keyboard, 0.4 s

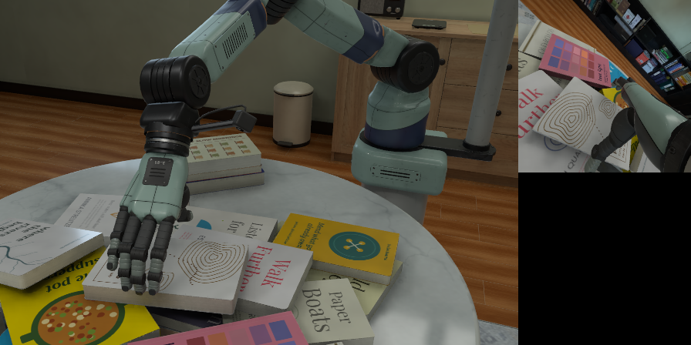R -115 401 560, 0 100 1, -16 1 -99, 96, tips 15 -36 106, 21 130 107, 4 130 108, -12 131 105, -31 125 83. Camera 505, 0 44 90, 100 -1 0

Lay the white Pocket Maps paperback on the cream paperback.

> d1 f18 w4
